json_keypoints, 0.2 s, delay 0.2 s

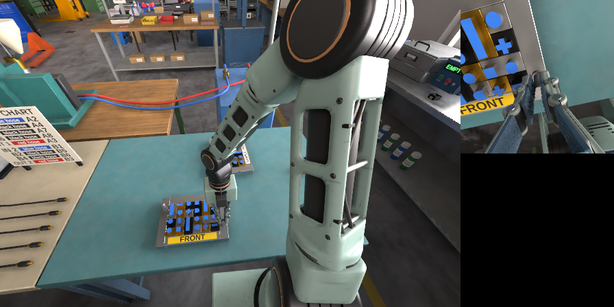R 288 132 76, -15 -1 -99, 5 -100 0, 10. Base. Camera 0 128 702, 69 -6 -72, -8 -100 0
{"arm": {"points": [305.5, 133.3, 194.8, 287.0, 147.2, 76.0, 288.6, 116.8, 76.1]}, "base": [0.0, 0.0, 0.000]}

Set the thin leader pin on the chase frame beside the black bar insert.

{"arm": {"points": [305.4, 133.6, 193.9, 285.9, 170.8, 75.0, 289.9, 93.5, 75.3]}, "base": [0.0, 0.2, 0.000]}
